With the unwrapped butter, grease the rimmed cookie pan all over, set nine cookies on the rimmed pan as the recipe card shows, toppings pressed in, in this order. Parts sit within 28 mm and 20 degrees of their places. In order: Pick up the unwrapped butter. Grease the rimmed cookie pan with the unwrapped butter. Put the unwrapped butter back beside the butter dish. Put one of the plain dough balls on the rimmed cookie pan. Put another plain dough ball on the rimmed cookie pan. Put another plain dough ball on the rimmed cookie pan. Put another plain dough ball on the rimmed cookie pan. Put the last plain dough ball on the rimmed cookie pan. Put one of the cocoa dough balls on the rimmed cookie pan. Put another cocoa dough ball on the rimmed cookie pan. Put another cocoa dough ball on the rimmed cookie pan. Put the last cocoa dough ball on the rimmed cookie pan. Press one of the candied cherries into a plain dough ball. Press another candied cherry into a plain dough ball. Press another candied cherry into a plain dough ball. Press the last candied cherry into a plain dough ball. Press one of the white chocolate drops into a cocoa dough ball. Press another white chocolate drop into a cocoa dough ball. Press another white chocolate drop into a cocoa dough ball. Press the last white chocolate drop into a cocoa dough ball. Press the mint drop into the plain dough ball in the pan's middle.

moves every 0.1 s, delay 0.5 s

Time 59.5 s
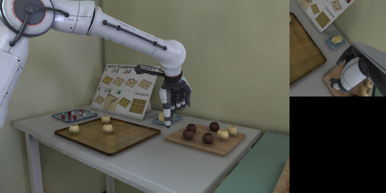C511 R525568468500600500524500597034t521528677i521606678m509562605r486557594l470556585e437482380

R545500489
R536500491500501499500
R526500493
R515500496
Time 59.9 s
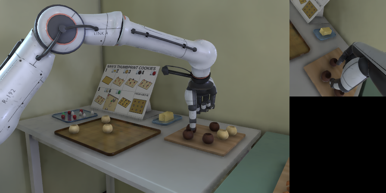C511 R548569463500600500525500597034t521528677i521606678m509562605r486557594l470556585e452492383

R506499499
hold
hold
hold
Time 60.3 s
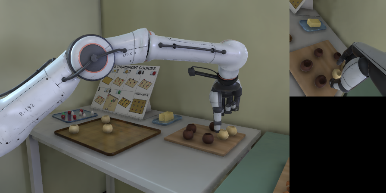C511 R568570458499600500527500596034t521528677i521606678m509562605r486557594l470556585e468507385

hold
hold
R498498500
hold
